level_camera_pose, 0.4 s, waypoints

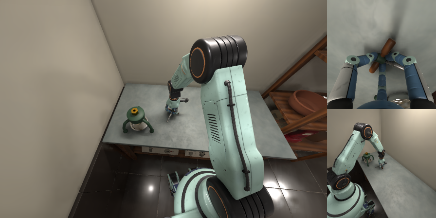R 66 680 459, 0 100 0, -43 0 -90, 19, tips 0 -18 146, 14 10 145, -13 10 146. Base. Camera 700, 0 82 57, 100 0 0
R517670365500600500457500410019t500500500i500500500m500500500 B500500500

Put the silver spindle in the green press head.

R515657364500600500457500410004t500523487i477485484m522483483
